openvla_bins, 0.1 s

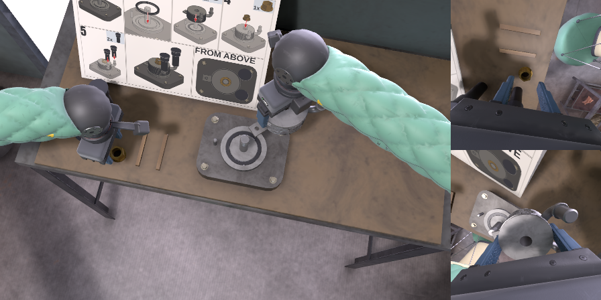R 115 -83 952, -1 29 96, 84 -52 17, 92. L -240 -6 1017, -1 29 96, -27 92 -28, 48. Camera 1047, 1 -29 -96

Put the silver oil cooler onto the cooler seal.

119 132 122 128 135 150 190 128 128 128 128 128 128 111
